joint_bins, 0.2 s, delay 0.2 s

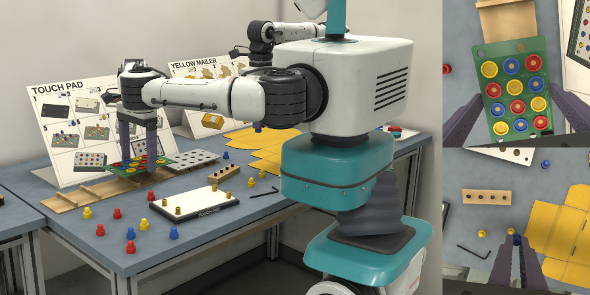R joints 102 41 -87 121 -77 95 -99, 359 -139 975, 0 0 -100, 0 -100 0, 12. L joints 88 16 -89 59 87 -89 -54, 589 121 879, 1 1 -100, 99 -12 1, 111. Torso joints 328. Base. Camera -446 1027 1354, 60 -74 -30, -78 -63 0

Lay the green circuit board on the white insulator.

128 128 128 128 128 128 128 0 128 145 130 166 127 126 146 208 128 128 128 128
